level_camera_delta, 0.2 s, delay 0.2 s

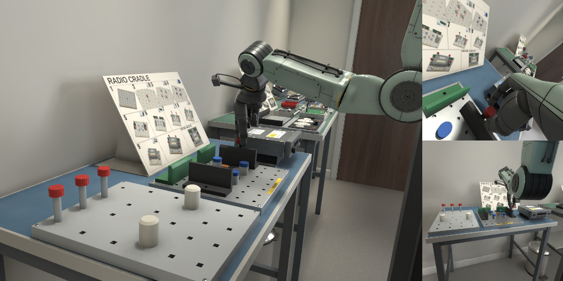R 100 235 982, 0 100 1, 7 -1 100, 15, tips 14 33 149, 26 80 150, 8 54 84, -13 50 74. Base. Camera 1157, 1 24 97, 100 -5 0

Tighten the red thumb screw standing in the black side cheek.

R501500500500500500485t495517499i507484498m500500500r500500499 B500500500
